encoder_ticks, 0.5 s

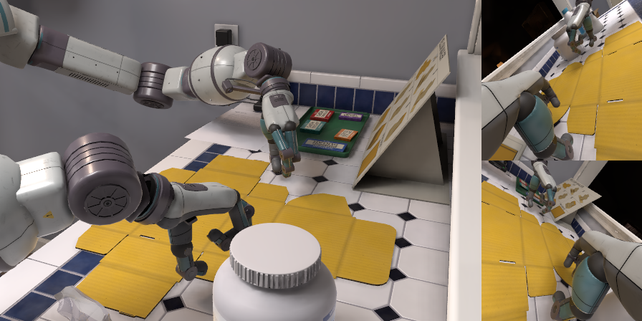R joints 95 37 -65 87 86 -49 -23, 861 -42 42, 18 20 -96, 45 85 26, 34, tips 22 21 139, 23 97 141, 8 54 93. L joints 74 48 -33 90 85 -63 -34, 835 281 43, 21 -17 -96, -57 78 -26, 38, tips 22 -17 145, 23 -96 142, 8 -54 93. Torso joints 424. Base. Camera 1149 -580 474, -39 82 -41, 90 43 0
3133,2472,1310,3040,3022,1492,1786,34,22,21,139,23,97,141,8,54,93,2896,2593,1677,3071,3012,1335,1659,38,22,-17,145,23,-96,142,8,-54,93,424,0,0,2048

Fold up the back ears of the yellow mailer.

3110,2465,1307,3035,3007,1511,1780,35,23,19,140,23,96,141,8,55,93,2872,2584,1674,3065,3003,1357,1645,34,23,-20,139,23,-96,141,8,-54,93,424,0,0,2048
